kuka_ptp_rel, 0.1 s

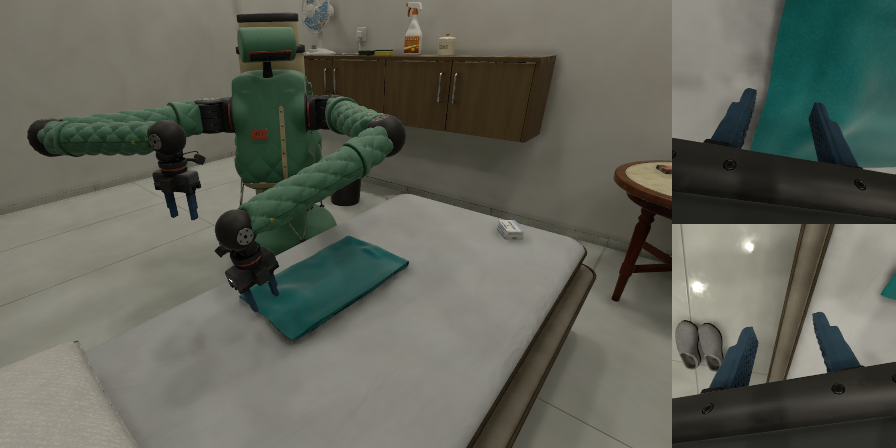R joints 92 49 -86 116 93 -94 86, 692 -186 199, 0 0 -100, 34 94 0, 55. L joints 94 18 -106 73 98 -88 95, 897 46 55, -13 17 -98, -66 72 21, 53. Torso joints 173. Camera 1639 200 614, -90 3 -44, 4 100 -2

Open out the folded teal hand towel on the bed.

R: PTP_REL {A1 0.24, A2 -0.03, A3 0.14, A4 -0.09, A5 0.30, A6 -0.23, A7 -0.03}
L: PTP_REL {A1 0.43, A2 1.07, A3 -0.43, A4 1.60, A5 0.03, A6 2.37, A7 0.62}
SET_torso({t1 -4.2})
